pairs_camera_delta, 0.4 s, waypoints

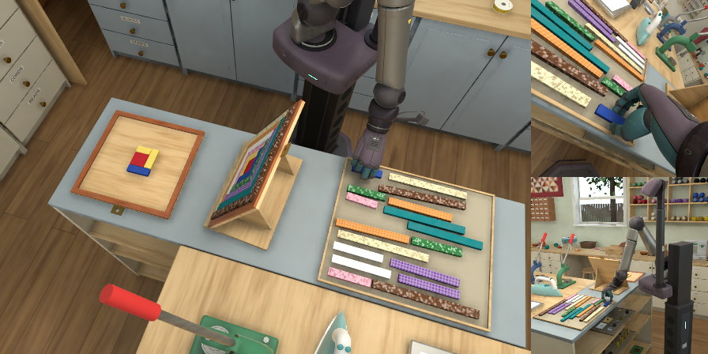R 295 -20 1123, -1 45 89, -29 85 -44, 20, tips 15 27 125, 24 61 126, 6 62 126, -10 40 66, -22 39 59. Base. Camera 1894, 1 -45 -89

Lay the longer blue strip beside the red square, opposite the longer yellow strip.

position x=+0 y=+0 z=+0 grip=-17 thumb thumb_x=+1 thumb_y=+13 thumb_z=-3 index index_x=-1 index_y=-5 index_z=-2 middle middle_x=+0 middle_y=-5 middle_z=-3 ring ring_x=+0 ring_y=+0 ring_z=-3 little little_x=+1 little_y=+0 little_z=-2 | base forward=+0 left=+0 turn_left=+0.0
